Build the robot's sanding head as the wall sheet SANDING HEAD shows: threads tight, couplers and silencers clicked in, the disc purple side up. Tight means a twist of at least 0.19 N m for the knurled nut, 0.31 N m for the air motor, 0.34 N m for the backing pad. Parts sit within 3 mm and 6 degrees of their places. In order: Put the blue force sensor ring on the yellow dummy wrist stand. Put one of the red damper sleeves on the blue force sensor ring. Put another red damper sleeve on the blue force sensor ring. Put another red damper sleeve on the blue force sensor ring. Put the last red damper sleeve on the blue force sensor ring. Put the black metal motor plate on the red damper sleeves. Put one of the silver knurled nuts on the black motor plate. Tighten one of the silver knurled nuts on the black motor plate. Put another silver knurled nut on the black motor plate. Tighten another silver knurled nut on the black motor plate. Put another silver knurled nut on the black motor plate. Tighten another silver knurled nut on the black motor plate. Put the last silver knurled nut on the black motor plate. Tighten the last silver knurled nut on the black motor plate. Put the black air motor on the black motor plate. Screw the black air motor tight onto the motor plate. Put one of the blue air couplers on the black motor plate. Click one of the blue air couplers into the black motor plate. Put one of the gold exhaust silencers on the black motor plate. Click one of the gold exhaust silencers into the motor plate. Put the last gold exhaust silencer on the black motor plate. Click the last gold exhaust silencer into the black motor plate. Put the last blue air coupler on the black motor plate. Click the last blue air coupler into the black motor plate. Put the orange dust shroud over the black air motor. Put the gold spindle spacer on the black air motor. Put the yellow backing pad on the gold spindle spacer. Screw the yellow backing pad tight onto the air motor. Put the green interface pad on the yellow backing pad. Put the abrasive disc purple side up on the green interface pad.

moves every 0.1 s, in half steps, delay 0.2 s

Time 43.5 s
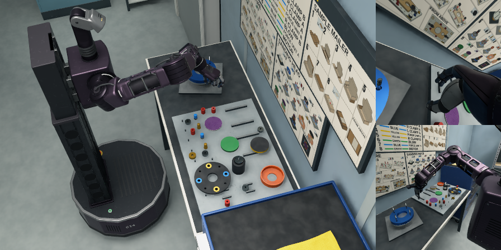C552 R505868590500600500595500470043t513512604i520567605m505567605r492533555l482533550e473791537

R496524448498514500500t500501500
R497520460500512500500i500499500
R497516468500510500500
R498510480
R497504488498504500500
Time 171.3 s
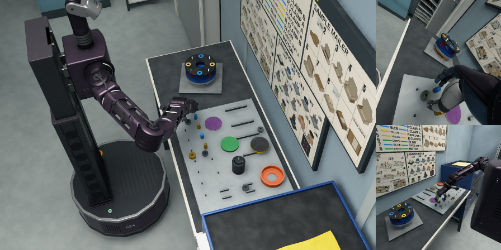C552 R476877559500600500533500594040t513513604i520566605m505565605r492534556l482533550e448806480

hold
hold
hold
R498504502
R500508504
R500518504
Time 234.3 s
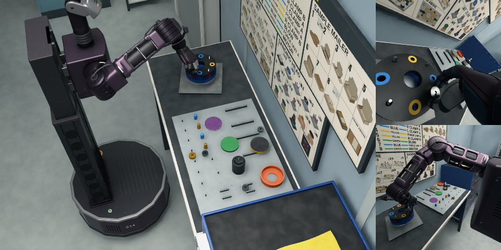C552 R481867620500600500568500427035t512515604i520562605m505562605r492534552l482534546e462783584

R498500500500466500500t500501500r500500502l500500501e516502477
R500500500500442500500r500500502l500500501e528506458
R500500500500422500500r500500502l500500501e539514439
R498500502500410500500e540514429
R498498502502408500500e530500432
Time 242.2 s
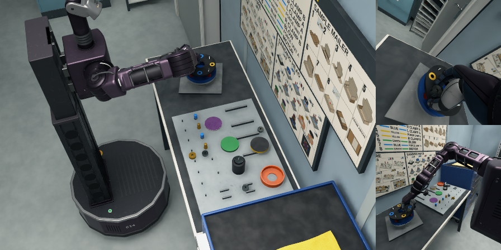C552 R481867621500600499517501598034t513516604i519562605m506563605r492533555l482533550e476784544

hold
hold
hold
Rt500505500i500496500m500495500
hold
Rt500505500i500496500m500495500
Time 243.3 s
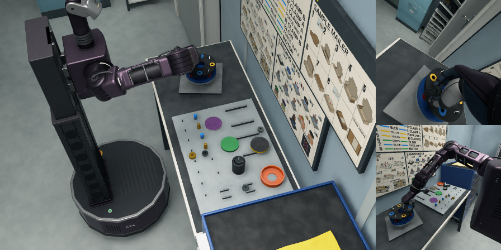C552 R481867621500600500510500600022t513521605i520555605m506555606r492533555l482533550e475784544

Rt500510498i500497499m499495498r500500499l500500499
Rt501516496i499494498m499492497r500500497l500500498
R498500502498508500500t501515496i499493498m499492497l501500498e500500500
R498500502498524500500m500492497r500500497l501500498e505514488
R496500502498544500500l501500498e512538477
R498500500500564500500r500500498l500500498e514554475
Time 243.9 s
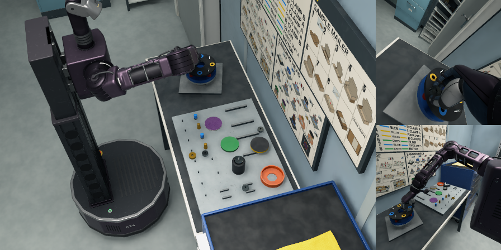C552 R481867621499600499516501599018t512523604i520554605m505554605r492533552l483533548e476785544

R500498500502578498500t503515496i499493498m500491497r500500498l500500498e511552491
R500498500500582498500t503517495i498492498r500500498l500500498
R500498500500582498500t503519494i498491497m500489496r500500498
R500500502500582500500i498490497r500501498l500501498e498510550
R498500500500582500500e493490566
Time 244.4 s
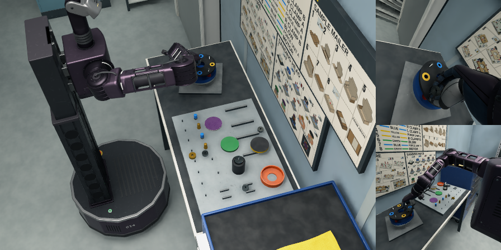C552 R481867621499600500572501570018t513524604i520554605m505553605r492533549l482533545e478796543

R498498500500582500500t502520493m499491496e483466581
R498500500498582500500e472448592
R498500500498582500500i498491497r500501499l500501499e462442597
R500498498498582500500e465466583
R500498498500582498500t502513496i499494498m500494497e472490568
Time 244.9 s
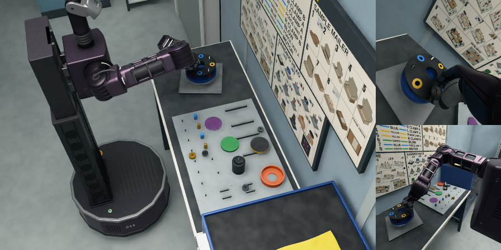C552 R481867620499600500600501505017t513524604i520554605m505553605r492534548l482534543e473787564

R500498498500582498500t502515496m500493497r499501499e468490566
R500500498498582500500t502517495i499493498e460482567
R500500498498572500500t502520494i498492498m500492497e461484559
R500498498500556500500t502522493e468490544
R500498498500536500500e480494526
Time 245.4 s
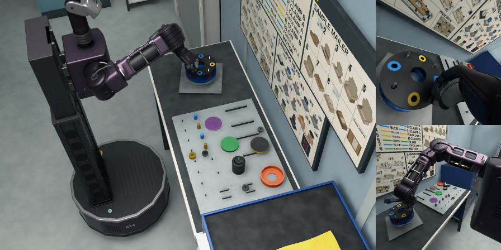C552 R481867620500600500579500439018t513522604i520553605m505552605r491536547l482535542e465784580

R500498498500518500500i499492497
hold
R500500498
hold
Rt502516495i499494498m500493497
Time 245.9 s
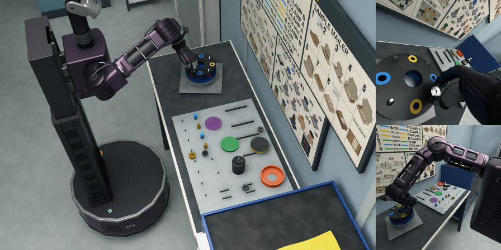C552 R481867620500600500567500426018t512522604i520553605m505553605r491536547l482535542e462783584

Rt501506499i499498499m500498499
Rt500499500i500501500m500501500
Rt500497500i500503500m500503500
Rt500496500i500505500m500505500
Rt501494499i500508500m500509500r500500503l500500502
Rr500499503l500499503
Rt501499500r500498506l501498505
R498500500500496500500r500500504l500499503
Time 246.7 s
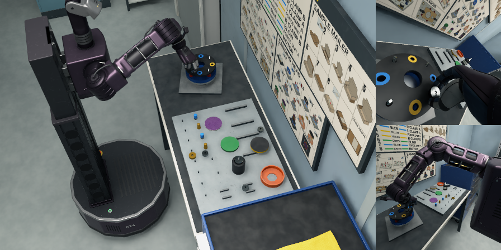C552 R481867620500600500568500426032t512516604i520560605m505560605r491535548l482535544e462783584

R498500500500482500500r500500502e509500487
R500500500500462500500t500501500r500500502l500500501e518502473
R500500500500438500500i500500501l500500501e532508452
R498500500500418500500r500500502l500500501e541516435
R498498502502410500500l500500501e540512427
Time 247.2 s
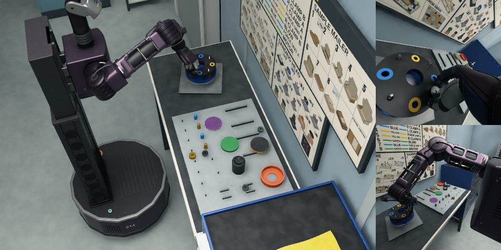C552 R481867620500600500577500436034t513516604i520562605m505563605r491534553l482533547e464783581

R498498502502408500500r500500501l501500502
R498498502500408500500e524494432
R496500502500406500500e527506422
R498500502500408500500e532532406
R500500500502408500500e526530408
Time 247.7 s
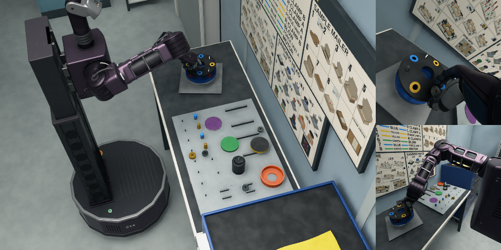C552 R481867620499600500600501507034t513516604i520562606m505563605r491534555l482533550e472784565

R500500500502408500500
R498500502500408500500
R498500502500410500500e499484464
R498500502500412502500e496482480
R500498500502428502500e494480498
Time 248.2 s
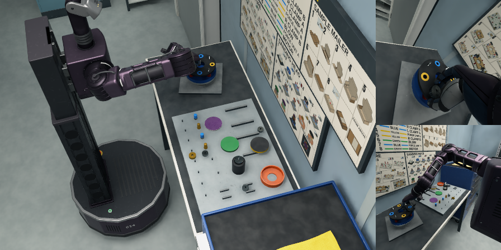C552 R481867621500600499556501583034t513516604i520562606m505563605r491534555l482533550e476786545

R502496504502446502500e493482507
R502496504502468500500e497490508
R500498504e500498504
hold
hold
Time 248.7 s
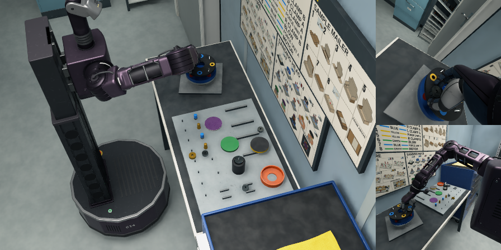C552 R481867621499600500510500599034t513516604i520562606m505563605r491534555l482533550e475783545

hold
Rt500505500i500493500m500495500
hold
Ri500493499m500495500
Rt500504500i500493499m500495500
Rm500495500
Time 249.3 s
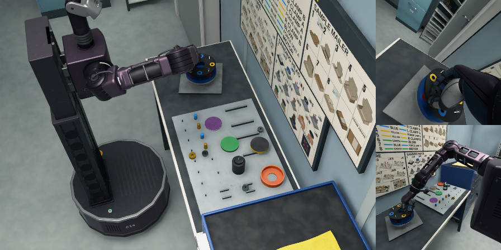C552 R481867621499600500510500600024t513520604i520556606m505558605r491534555l482533550e475783545

Rt500499500i499500500m500495500
R498500500500504500500m500495500e500500500
R496500500498518500500t500506499i499496499m500498499e503512490
R496502500498536500500t501514497i499492498m500495497r500500498l500500498e510532477
R498502498500558500500t502518495i499490497m500493496
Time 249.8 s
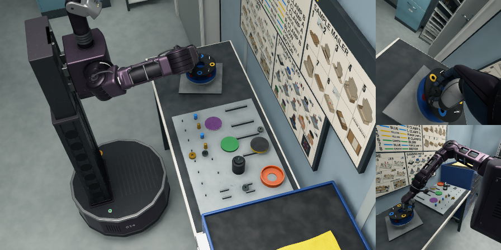C552 R481867621499600499514501599021t513520604i520555605m505554606r491534555l482533550e476784544

R500500500500576498500t503519494i499490497m499491496r500500498l500500498
R500500500500582498500t504520494i498489497m499489496r500500498l500500498
R500498500500584498500i498488496r500500498
R500500500500582498500r500500498l501500498e500514544
R498500500500582500500m500491496r500500498e495500560
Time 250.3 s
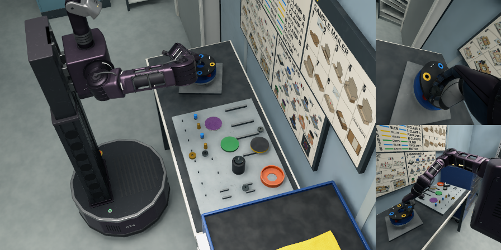C552 R482867621499600500569501572018t513523604i520554606m505553605r491534552l482533547e478795543

R498500500500582500500i498489496r500500498l500500498e490486571
R498500500500582500500t502519494m500492497r500500498e479462585
R498500500498580500500r500501498l500500498e466444596
R498500500498580498500t502515496i498492498m500495498r500501498l500501498e460448591
R500498500498582498500t502514496e468476576
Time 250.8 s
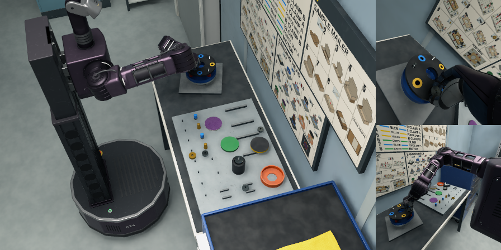C552 R481867620499600500600501509018t513523604i520553605m505552605r492534549l482533544e474789562

R500500498500582500500r500501499e468486570
R500500498500582500500t502516495i498491497m500494497r500501499l500501500e462484567
R498500500500576500500t503519494i498490497m500493497e459482563
R498500500500562500500t503522493i499490496e466490549
R500500500500544500500i499489496m499493497e477494532
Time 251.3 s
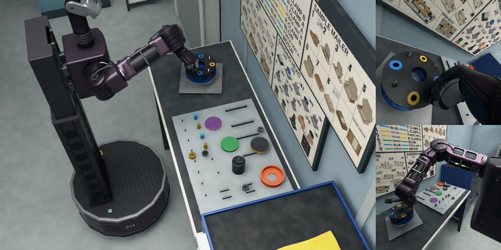C552 R481867620500600501581501442018t513522604i519553605m506552605r492536547l482535543e465784580

Rt503518495i499491497m499495498
Rt503515496i498493498m500496499
R500500498500500500500t504517495i498492497m500495498
Rt504520494i498491497m500494498
Rt504519494
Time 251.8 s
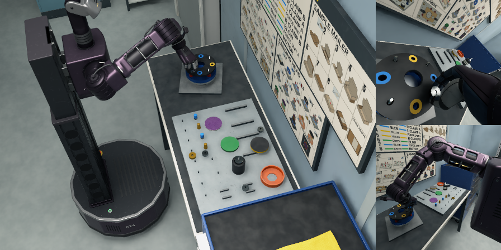C552 R481867620500600501568501427018t512522604i520553605m505552605r492536547l482535543e462783584

Rt501509498i499496499m500497499
Rt500499500i500501500m500501500
R500500500t500497500i500503500m500503500
Rt500496500i500505500m500505500
Rt500494500i500509500m500509500r500499502l500500501
Rt501495500i500507500r500498505l500500503
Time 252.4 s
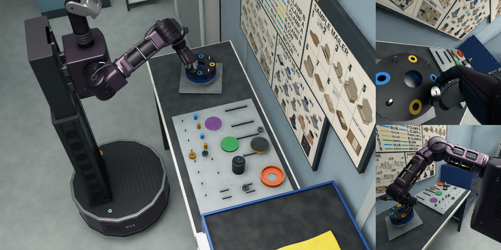C552 R481867620500600501568501427023t512519605i520555605m505554605r492536547l482535543e462783584

Rt501499500r500500504l500499503
Rr500500502l501498505
R498498500498488500500t500502500r500500502l501498503e505500492
R498498500498468500500l501499502e514502479
R498500500500444500500r500500502l500500502e525504460
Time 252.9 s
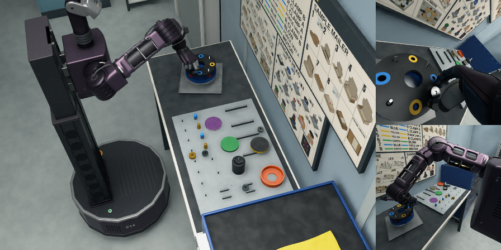C552 R481867620500600501568501427035t513515605i520562605m505562605r492535551l482534547e462783584

R498500500502422500500r500500502e539512441
R498500500502412500500e544518427
R498500502502408500500r500500501e532502432
R498500502500408500500e524494434
R498498502500408500500e524498428
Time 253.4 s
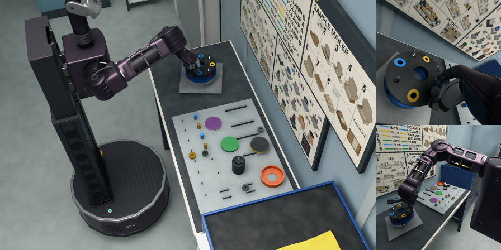C552 R481867620499600500598501478034t513516605i520563605m505562605r492534555l482533550e471785569

R498498502500408500500e532526408
R498500500502408500500e528534404
R500500500502406500500e517518417
R500500500502406500500e505492440
R498500502500410500500e499482460
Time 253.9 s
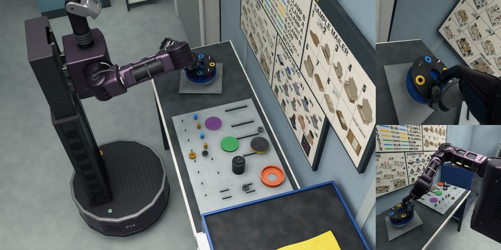C552 R481867621499600500583501556034t513516605i520563605m505562605r492534555l482533550e476788549

R496502500500410502500e498484476
R500500502500422502500e495482494
R502498502502442500500e493480507
R501496506502462500500e495484512
R500496504
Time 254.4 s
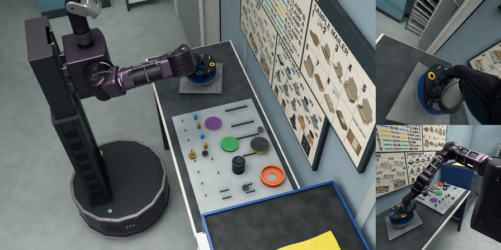C552 R481868621499600499522501598034t513516605i520563605m505562605r492534555l482533550e475784544

R500498502500494500500
hold
hold
Rt500505500i500496500m500496500
hold
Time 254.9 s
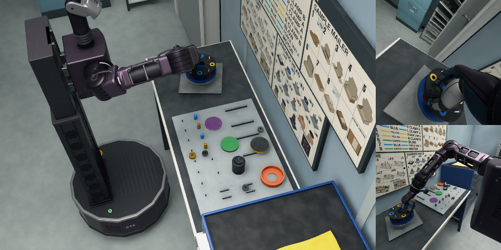C552 R481867621499600500510501600034t513516605i520563605m505562605r492534555l482533550e475783545

Rt500505500i500495500m500496500
Rt500505500i500495500m500496500
Rt500504500i500495500m500496500
Rt500499500i500495500m500496500
R498500502500502498500t500501500i500499500m500500501
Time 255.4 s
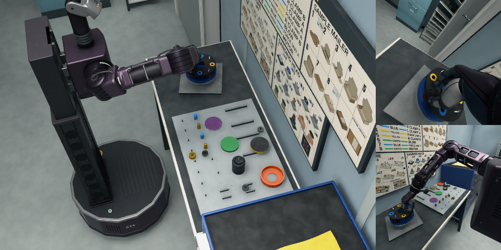C552 R481867621499600499510501600022t513522605i520556605m505557605r492534555l482533550e475783545

R496500502500514500500t501509498i500497499m500497499l500500499e502504496
R496500500500530500500t501518495i499494498m500494497r500500498l500500498e508528479
R498500500500552500500t502522492i499490497m500491496l501500498
R500500500500570500500r500500498l501500498
R502498502500580498500t504520493i498489497m499489496r500500498l501500498
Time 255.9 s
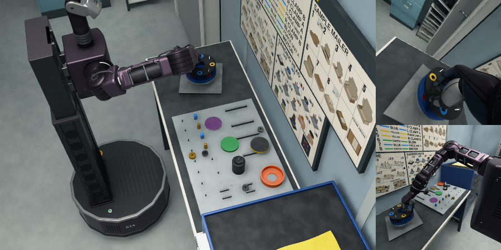C552 R481867621499600499524501597018t512524604i520554605m505555605r492534554l482533549e477788542

R500498502500582498500r500500498l500500498
R500498502500582498500m499490496r500500498l500500498
R500500500500582500500e497502556
R500500500500582500500m500492497r500500498l500500498e492488568
R500500500498582500500e483466583
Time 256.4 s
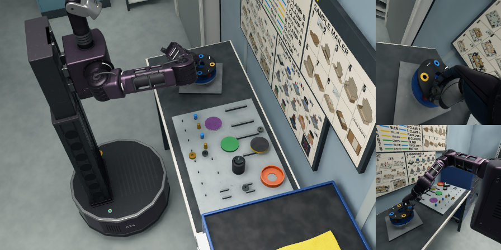C552 R481867620499600500580500559017t512524604i520554605m505554605r492534551l482533546e478796547

R500500500498582500500e470448592
R500500500498582500500t503521493i498489496r500501498l500501499e460442597
R502500498498582500500e466472577
R502500498498582500500e468484570
R500500496500582500500e462482567
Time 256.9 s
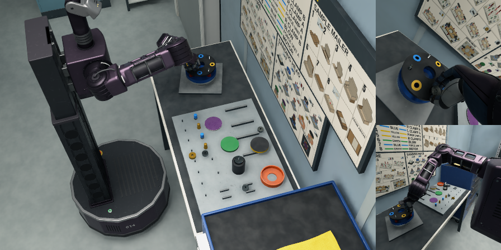C552 R481867620499600501600501492017t512524604i520554605m505553605r492535548l482534544e471787568

R500498496500580500500e458478567
R500498496498568500500t505522492m500493497r499501499l500501499e463486553
R500498496498552500500e473492540
R500498496500530500500e484496523
R500498496500512500500
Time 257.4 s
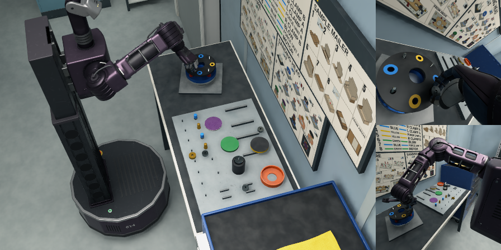C552 R481867620500600500575500433017t511523604i521553605m505553605r492536547l482535543e463783583

hold
Rt507522492
hold
Rt504513497i498495499m500496499
Rt500501500i500499500m500499500
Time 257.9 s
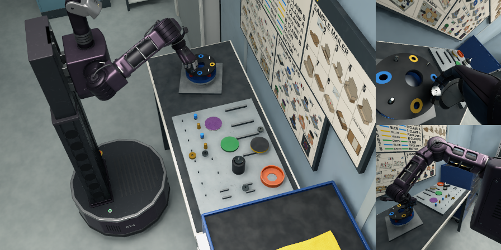C552 R481867620500600500568500427017t511523604i521553605m505553605r491536547l482535543e462783584

Rt500498500i500502500m500502500
Rt500497500i500504500m500504500
Rt501494499i500509500m500509500r500500501l500500501
Rt502495499r500499503l500499503
hold
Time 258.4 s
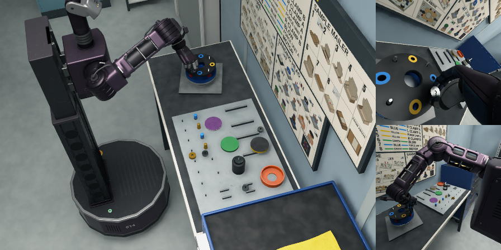C552 R481867620500600500568500427023t510519605i521555605m505555605r491536547l482535543e462783584

Rt501499500i499501500r500499505l501498504
R498500500500492500500t501501500l500500503
R498500500500476500500r500500503e513502483
R498500500500452500500r500500502l500500501e525506466
R498500500500430500500r500500502l500500501e536512447
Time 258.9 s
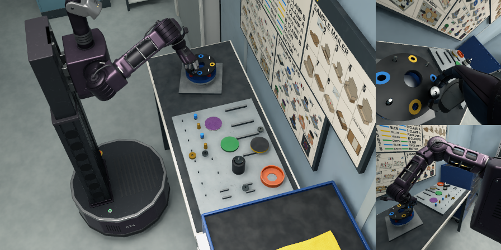C552 R481867620500600500571500430034t512515604i520562605m505562605r491534553l482534548e463783582

R500500502500414500500e544520429
R500500502502408500500
R498500502502408500500r500499501l501499501
R496498502500408500500e522492432
R496498502500408500500e529518414
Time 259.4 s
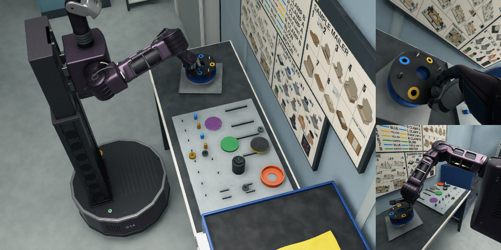C552 R482867620500600500598500481034t513516604i520562605m505562605r491534555l481534549e470785570

R500498502500408500500e532538402
R500500500500408500500
R500500500502408500500
R498500502502408500500
R498500502500408502500e496482470
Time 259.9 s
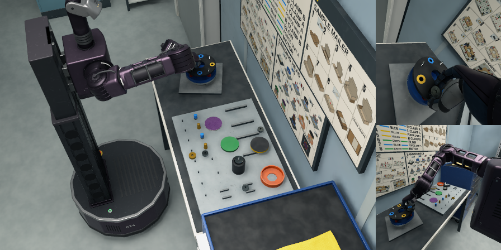C552 R481867621500600499576501565034t513516604i520562605m505562605r491533556l482533550e476788547

R498500502500418502500e495480490
R500498502502436502500e494478505
R502496504502454500500e495482512
R502496504502476498500
hold
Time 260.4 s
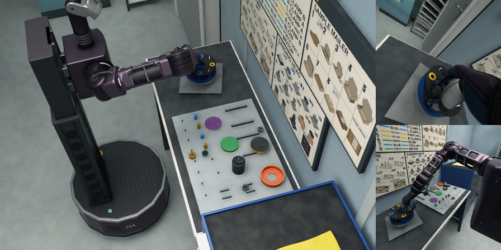C552 R481867621499600499517501599034t513516604i520562605m505562605r491533556l482533550e475783545

R498500500500498500500
hold
R498500502
Ri500499500m501499500
Rt500504500i500495500m501495500
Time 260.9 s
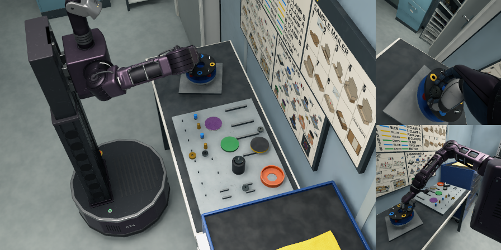C552 R481867621500600500510500600034t513516604i520562605m505562605r491533556l482533550e475783545

hold
Ri500495500m500495500
Rt500503500i500495500m500495500
Ri500495500m500495500
Rt500503500i500495500m500495500
Rt500500501i500499500m500499500
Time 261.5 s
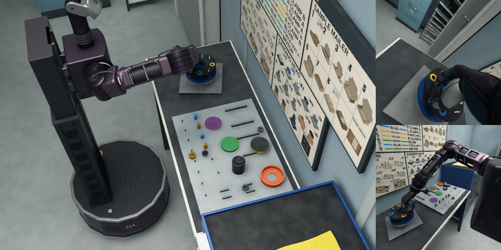C552 R481867621500600500510500600022t513520604i520555606m506555605r491533556l482533550e475783545

Rt501515496i499492497m499493497r500501498l500500499
Rt503529489i498486494m499487493r500500497l500500498
Rt504535483i497482492m499483491
Rr500500498l501500498
Rt504535483i497480492m499482491r500500498l501501498
Rr500500498
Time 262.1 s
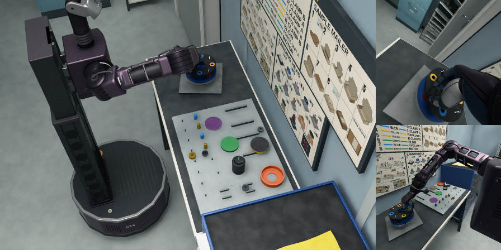C552 R481867621500600500510500600017t513523604i519553605m506553605r491534553l482533547e475783545

Rt502531485m497481491r500500498l500500498
hold
R498498500498502500500t503528487i495485494m498484492r500500498l500500498
R496498500498512500500t503530485i495483492r500501498e500500498
R496498500500520500500t501523491i496485495m503491496r500501498e503512488
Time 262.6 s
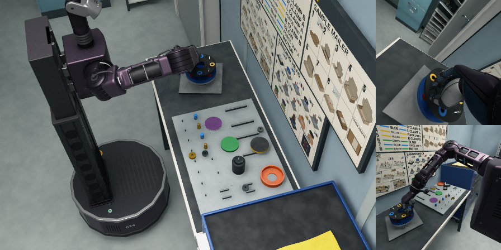C552 R482867621500600500511500599012t514526604i522552605m502549604r492534550l482533545e475783545

Rt500525489i496482493m500489494r500501498l500501499e505514488
R492498501500506500500t501528487i495481492m500487493
Rt502531484i494479490m500484491r500501499
Rl500501499
Ri492481491r500501499
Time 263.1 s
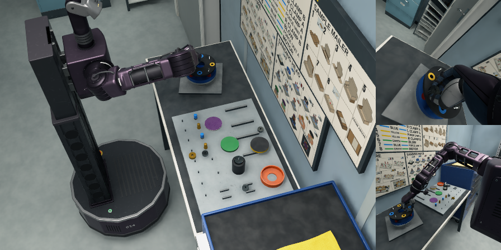C552 R482867621500600500520500598013t513526603i525552605m506551605r492535547l482534543e476785543

R492498499500506502500t507531484
R494500500500516502500
R496500500500518500500t512531485
hold
Rt514531484
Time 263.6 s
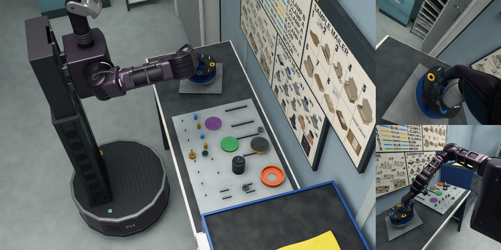C552 R482867621500600500528500596013t507526603i519552605m509552605r492536547l482535542e477788542

hold
hold
R494498500498512502500
R494498500498522502500t513532483m495482490
R494498500500518500500
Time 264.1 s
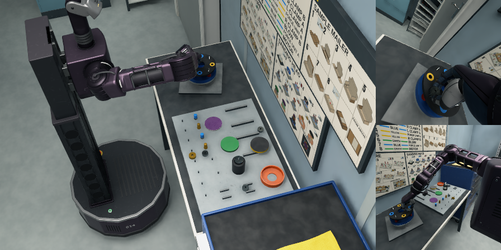C552 R482867621500600500532500595014t509526603i519552605m509552605r492536547l482535542e477789541

hold
Rt514532483m495481490
hold
hold
R492498501500510500500i498479491m501489494
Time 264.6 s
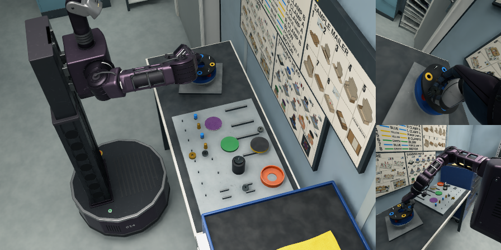C552 R482867621500600500539500592013t511526603i519552605m505550604r492536547l482535542e477791540

R492498501500520500500i497477490m502494497
R492498503500516502500
R490498505
Rt506531484i494475489
R487498507500500500500
